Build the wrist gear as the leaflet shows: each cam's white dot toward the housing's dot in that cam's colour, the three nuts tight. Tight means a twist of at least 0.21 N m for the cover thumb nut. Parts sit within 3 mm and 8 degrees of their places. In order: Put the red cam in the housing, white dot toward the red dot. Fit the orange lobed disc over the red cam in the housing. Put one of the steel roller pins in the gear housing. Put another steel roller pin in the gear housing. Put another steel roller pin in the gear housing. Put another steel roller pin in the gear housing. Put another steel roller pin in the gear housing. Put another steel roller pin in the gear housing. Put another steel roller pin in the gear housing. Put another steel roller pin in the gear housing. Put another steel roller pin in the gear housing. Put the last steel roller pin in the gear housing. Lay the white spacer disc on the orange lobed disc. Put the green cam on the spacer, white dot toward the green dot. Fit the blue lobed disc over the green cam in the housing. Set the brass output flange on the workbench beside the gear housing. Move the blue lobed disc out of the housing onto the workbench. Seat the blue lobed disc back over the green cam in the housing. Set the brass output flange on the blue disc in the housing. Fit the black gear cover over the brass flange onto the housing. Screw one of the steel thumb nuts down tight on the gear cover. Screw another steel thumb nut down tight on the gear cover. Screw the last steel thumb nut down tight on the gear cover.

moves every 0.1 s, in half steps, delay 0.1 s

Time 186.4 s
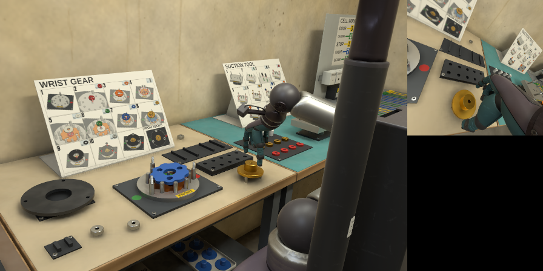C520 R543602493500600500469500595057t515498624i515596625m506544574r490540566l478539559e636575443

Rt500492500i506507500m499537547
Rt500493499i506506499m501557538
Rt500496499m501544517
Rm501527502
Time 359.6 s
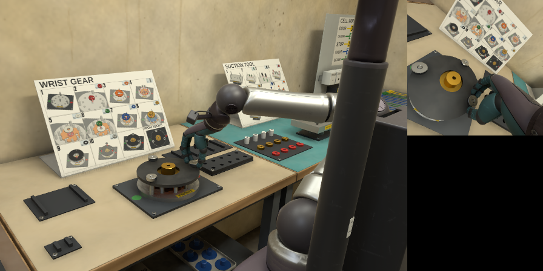C520 R499602479500600500433500574028t515525624i523569625m506568625r490540566l478539559e609557464

Rt500501500i500495500m500496500
Rt500499500i500495500m500496500
Rt500501500i500499500m501500500
Rt502516496i499494498m500495498r500500499l501500499
Rt503530489i498488495m500489494r500500497l501500497
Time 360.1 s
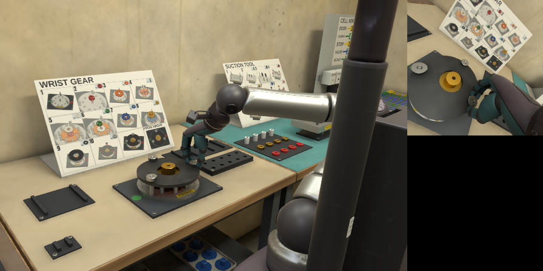C520 R499602479500600500433500574023t515526624i524565626m506564625r490540566l478539559e608556464

Rt505538483i497482493m499483492
Rr500500497
Ri497481493m499482492r500500497l501501498
Rl501501498
Rr500500497l501501498
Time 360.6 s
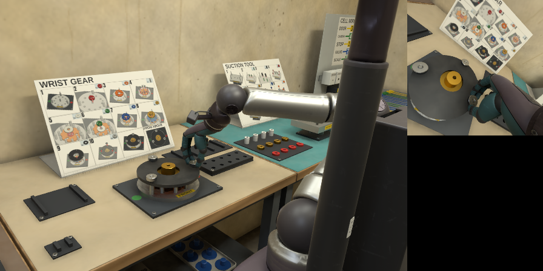C520 R499603479500600500433500574019t514530624i523564625m506563625r490540562l479539556e609557464

Rr500500497l500500498
hold
Rt506536483r500501497l500500498
R500500500500502500500
R500498500500506500500
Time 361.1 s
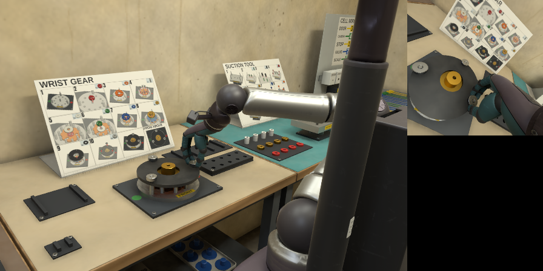C520 R499602479500600500433500574019t514529624i523564625m506563625r490540558l479540553e609557464

R500498500500512500500r500501499l500501499
R500498500500516500500
R500498500500518500500
R500498500500520500500i498482493r499501499l500501499
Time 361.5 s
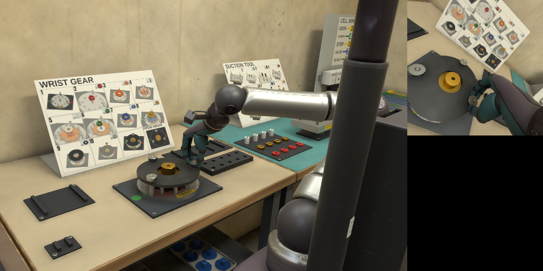C520 R499602479500600500437500578019t513529624i523564625m506563625r490541557l478541551e608555462

R500498500500520500500
R500498500500520500500
R500498500500518500500
R500498500500518500500t510536483m499482491r500501500
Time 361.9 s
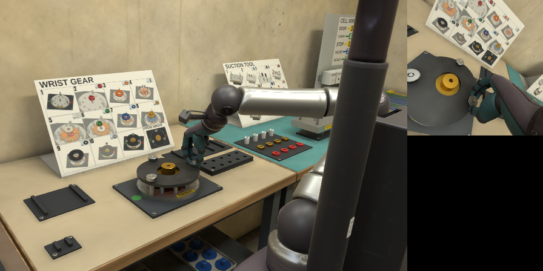C520 R499602479500600500446500584018t512530624i525563625m507563625r490542556l478542551e606550460

R500498500500518500500
R500498500500520500500
R500498500500518500500
R497498500500514500500t511536483
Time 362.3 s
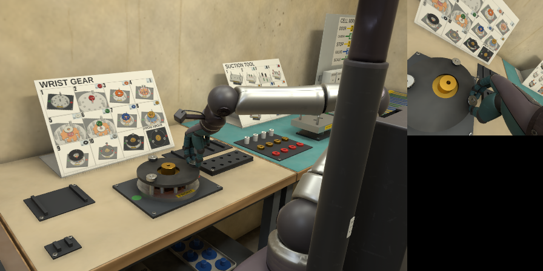C520 R500603479500600500455500589018t511530624i525563625m507563624r490543556l478542551e603547458

hold
Rt513536483
hold
hold
R500498500500504500500t514537482m498482491
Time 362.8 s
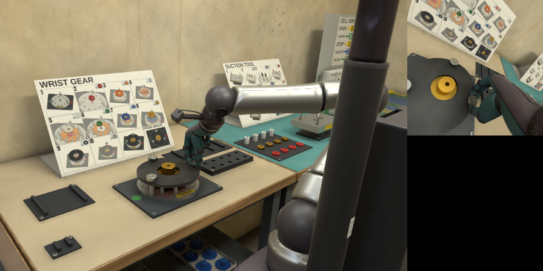C520 R499603479500600500459500591018t511530624i525562625m507563624r490543556l478542551e602544456

R500498500500508500500
R500498500500510500500
R500498500500510500500t515537482i496482493
hold
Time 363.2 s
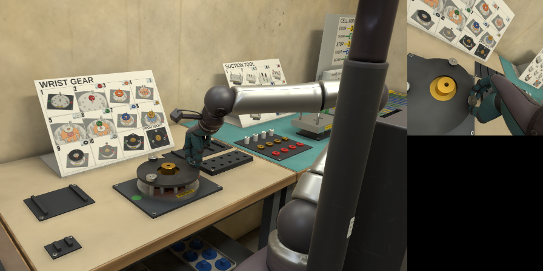C520 R500603479500600500462500593018t512530624i525563625m506562624r490543556l478542551e601543456

hold
R497498500
Re496500504
hold
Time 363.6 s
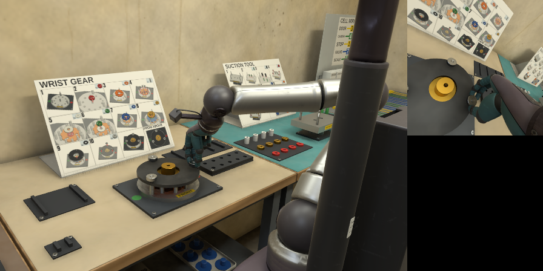C520 R500603479500600500464500593018t513529624i526563625m506561624r490543556l478542551e601543455

hold
Rt515538481m499484492
R500500500500500500500
hold
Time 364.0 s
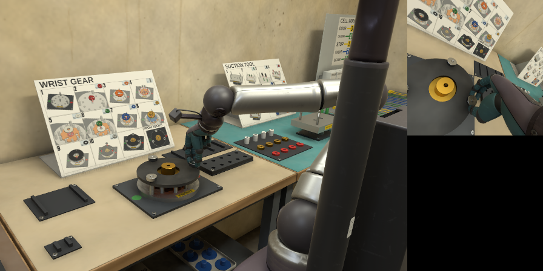C520 R500603479500600500464500593018t513529624i526563625m506561624r490543556l478542551e600543456

Ri495481492
hold
Rt509524491i497488496m499491496
R496498499500502500500t501504499i500497499m500498499
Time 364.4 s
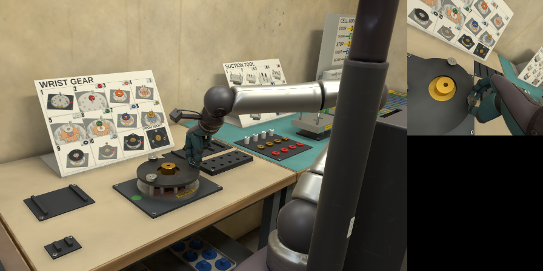C520 R500603479500600500463500593018t515529624i524564625m507561624r490543556l478542551e601543456

Rt500498500i501501500m500502500
Rt500497500i501504500m500504500
R499498499500502500500t501493500i501508500m500508500r500499501l500499501
Rt502491500i499511501m500513501r500500503
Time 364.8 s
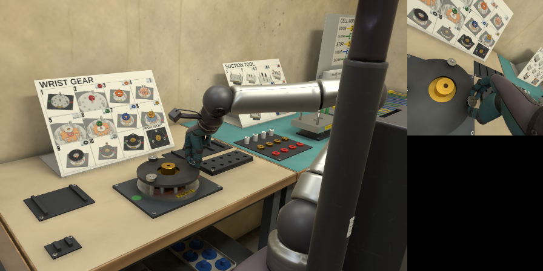C520 R499602479500600500464500593025t513525624i526566625m506564624r490543556l478542551e600543455

Ri498507500m500510501r500499504l501498505
Rt501497500i498503500m500505501r500498507l501499504
Rl501499506
Rt500501500r500499504
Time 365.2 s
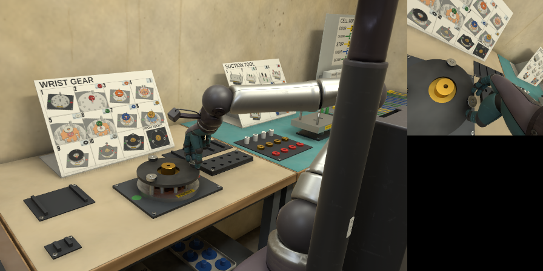C520 R499602479501600500465500594042t515518624i524574625m506575625r490541562l479540555e600542455

Rt500501500r500500502l500499504
Rr500500502l500500502
R500498497l500500501
hold
R501496499
hold
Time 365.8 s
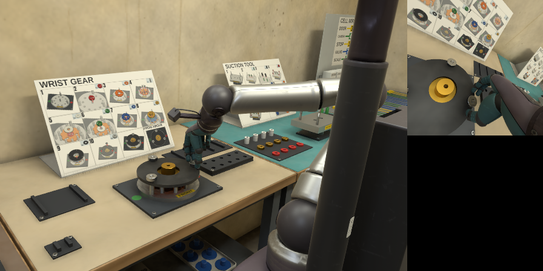C520 R499602479501600500465500594041t515519624i524574625m506575625r490540566l478539559e600542455

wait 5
R500500500
hold
hold
hold
R501500499501486501500
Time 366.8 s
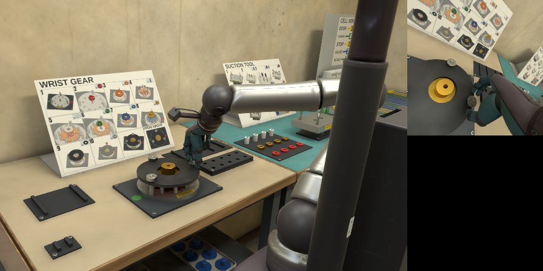C520 R499602479501600500465500594041t515519624i524574625m506575625r490540566l478539559e600542455

R500500500501472501500
R500502500499460501500
R500502500500460500500
R499500499500470500500
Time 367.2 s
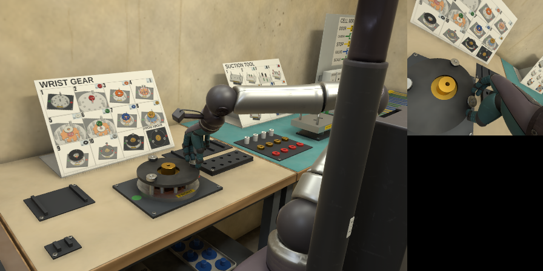C520 R499602479500600500454500589041t515519624i524574625m506575625r490540566l478539559e603547458

R500500497
hold
hold
hold
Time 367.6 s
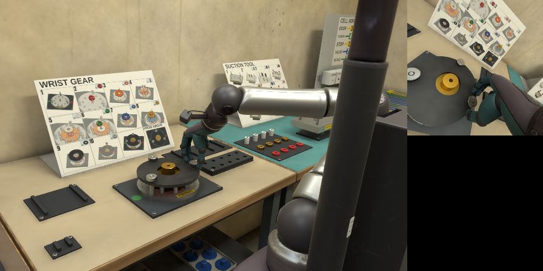C520 R499602479500600500443500582041t515519624i524574625m506575625r490540566l478539559e606551460

Rt500504500i500496500m500495500
hold
Rt500504500i500496500m500495500
Rt500504500i500496500m500495500
Ri500496500m500495500
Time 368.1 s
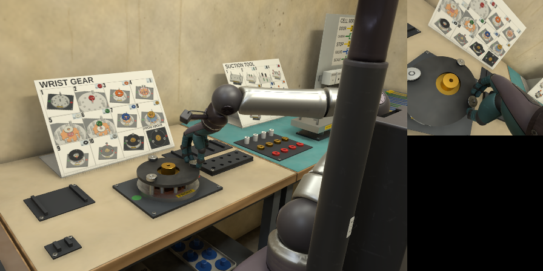C520 R499602479500600500442500582033t515522624i524570625m506570625r490540566l478539559e606551460

Rt500503500i500496500m500495500
Rt500504500i500496500m500495500
Ri500496500m500495500
Rt500499500i500496500m500494500
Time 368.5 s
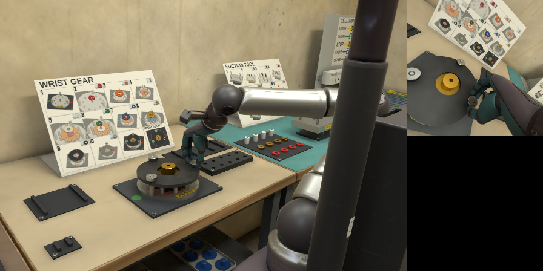C520 R499602479500600500443500582025t515525624i524566625m506564626r490540566l478539559e606551460

Ri500495500m500500499
Rt501515496i499495498m499493496r500500499l500500499
Rt503530490i498489496m499487493r500500497l501500497
Rt504535486i497486494m499484492
Rt503527491i498489496m500487495r500500497
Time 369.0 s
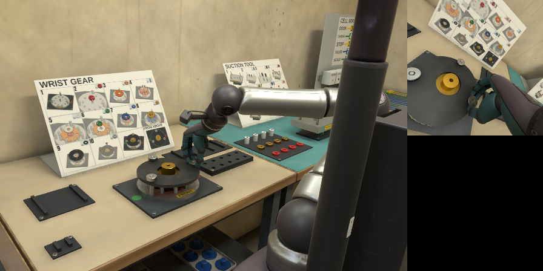C520 R499603479500600500442500582020t515528624i524562625m506562625r490540564l479539558e606551460

Rt504530488i498487495m499485493r500500497l501500498
Rt504533486i497485494m499483492l501500498
Rt505537484i497483494m499481491r500500497l500500498
R500498500500506500500r500500497l500500498
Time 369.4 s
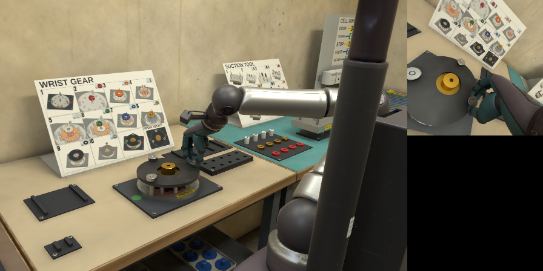C520 R499603479500600500442500582019t514528624i524562625m505562625r490540561l479539555e606551460

R501498501500510500500m500482491l500500498
R500498500500516500500r500501497l500501498
R500498500500516500500
R500498500500518500500
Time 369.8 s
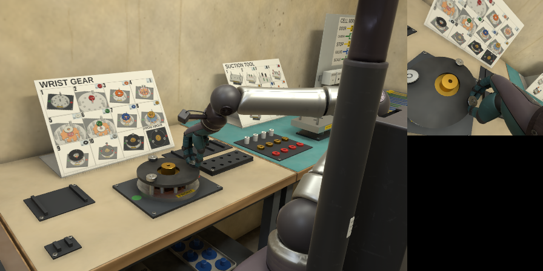C520 R499602479500600500447500585019t514528624i524562625m507562625r490540558l479540553e605549459

R501498499500518500500t507537483r500501499l500501499
R501498499500518500500
R501498499500518500500e486484491
R501498501500518500500t509537483i497484493m498481491r499501499l500501499
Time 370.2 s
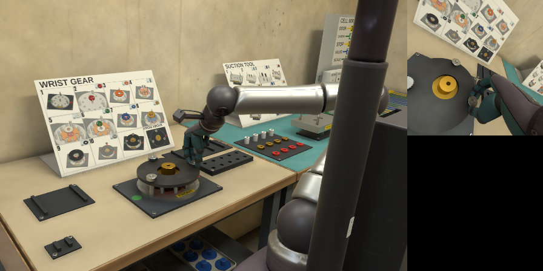C520 R499602479500600500456500590019t512528624i524562625m508562625r490541557l478541551e603546457

R501498501500516500500
R501498501500512500500
Rt511537483r500501500
R501498499
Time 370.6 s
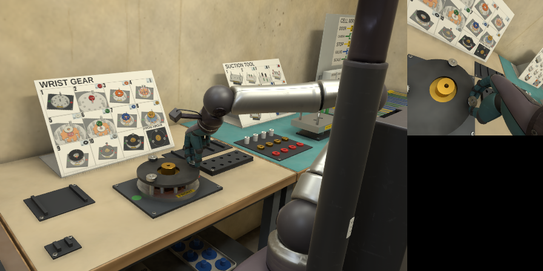C520 R499602479500600500463500593019t511528624i525561625m509562625r490542556l478542551e601544456

hold
Rt512538483m496480490
hold
R500498500500504500500
R500498500500508500500t512537483i496483493m501485492
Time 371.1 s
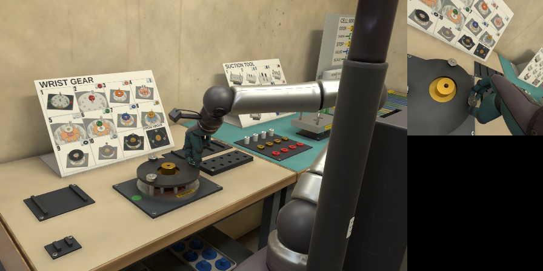C520 R499602479500600500463500593017t512528624i525562625m504560625r490543556l478542551e600543456

R499498499500510500500
R499498499500512500500
R496498499501510501500
R496498499
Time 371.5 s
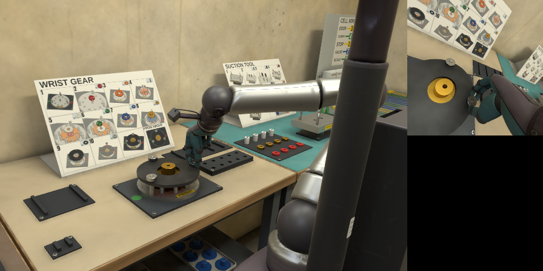C520 R500602479500600500468500595018t513528624i525562625m507560624r490543556l478542551e599542455

Rt513538482
hold
hold
R496498499499504501500
R496498499499508501500
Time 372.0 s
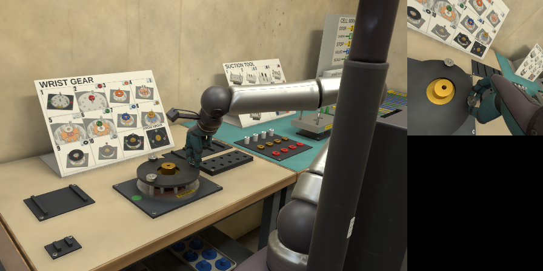C520 R500602479500600501470499595018t513528624i525562625m507560624r490543556l478542551e599541454

R497498500500512500500t514538482i496482492
R499498499500512500500
R499498499500510500500
hold
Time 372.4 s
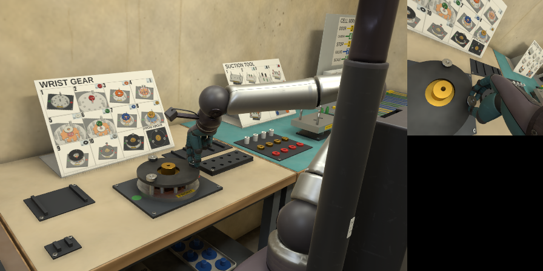C520 R500602479500600500475500597018t513528624i525562625m507560624r490543556l478542551e597539453

hold
R496498499
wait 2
R496498499500506500500t515538481i495481492
R496498499500508500500
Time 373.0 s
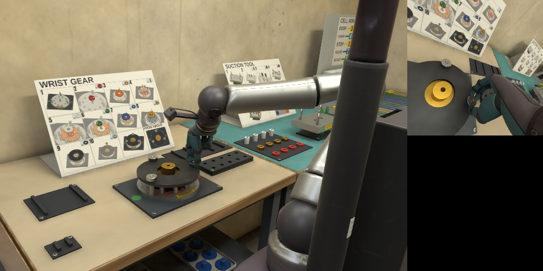C520 R500602479500600500477500597018t513528624i525562624m507560624r490543556l478542551e597539452

R497498500500512500500
R499498499500512500500
Rt509538482i498482493m498484493
hold
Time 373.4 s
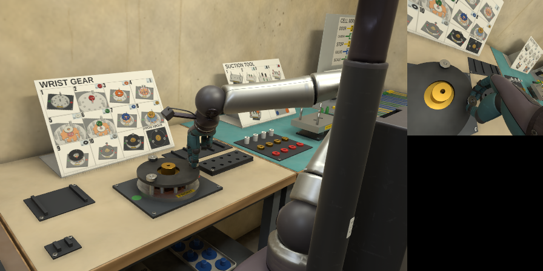C520 R500602479500600500482500598018t520528624i522562625m507560625r490543556l478542551e595537451

hold
Rt507537483m501485493
hold
Rt506537483
R500498500501504501500
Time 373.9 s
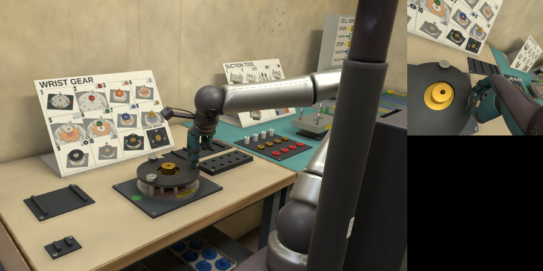C520 R500602479500600500483500598018t520528624i523562625m507560625r490543556l478542551e595537451

R500498500501508501500t504537483
R500498500500510500500
R500498500500512500500
R500498500500510500500
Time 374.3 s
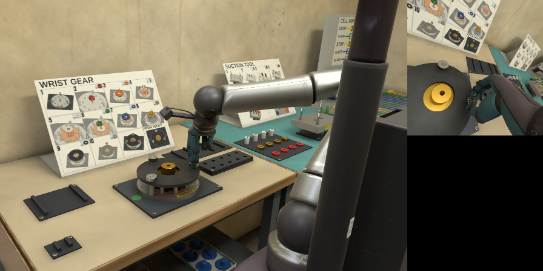C520 R500602479500600500486500599018t519528624i523562625m507561625r490543556l478542551e594536450

hold
hold
Rt505537483m498483492
hold
hold
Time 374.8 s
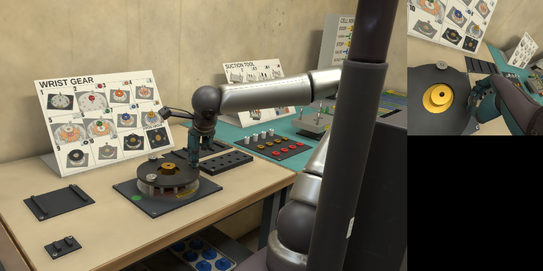C520 R499602479500600500489500599018t518528624i523562625m506561625r490543556l478542551e593535449

Rt504528489i498486495m501488494
Rt502510498i500495499m501496499
Rt501499500i500501500m501501500
Rt501497500i500503500m500503500
R500498500500502500500t501496499i499506500m500505500
Rt499491499i500513500m500514499r500500503l500498503
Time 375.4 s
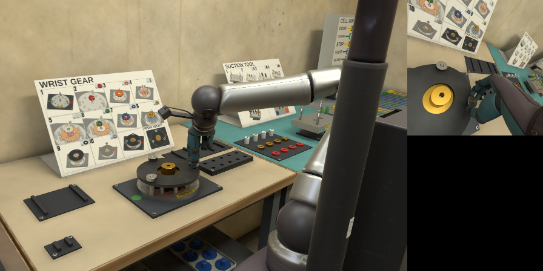C520 R499602479500600500489500599023t517525624i523564625m505562626r490543556l478542551e592535449

R501500499t498492500i500510501m501511500r500499504l500499503
R501500499t498496501i501505501m501507500r500498507l501498506
Rl501500504
Rt499502500i500499500r500500503l500500503
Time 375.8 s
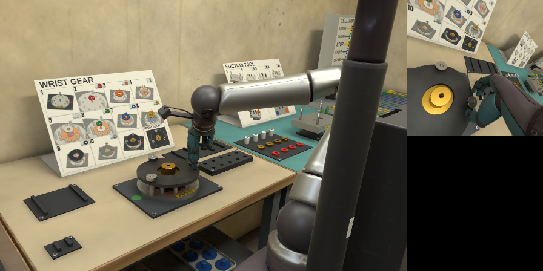C520 R499602479500600500490500599043t516517624i523575626m506574625r490542560l478540554e592535449

Rr500500502l500500502
R501498499r500500502
R501496499
Rl501500501
Rr500499501
